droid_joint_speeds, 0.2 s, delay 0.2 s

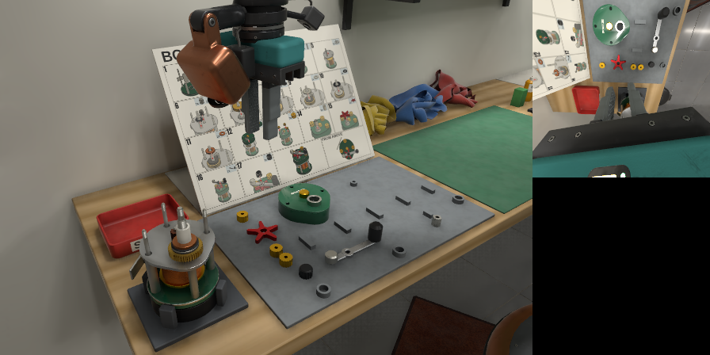R joints -14 10 82 0 88 -50, 742 169 194, 0 0 -100, -90 43 0, 24. Camera 579 667 409, 26 -83 -49, -96 -29 -2

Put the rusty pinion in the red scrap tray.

[-0.16, 0.19, -0.26, 0.01, 0.05, 2.04, 0.79]
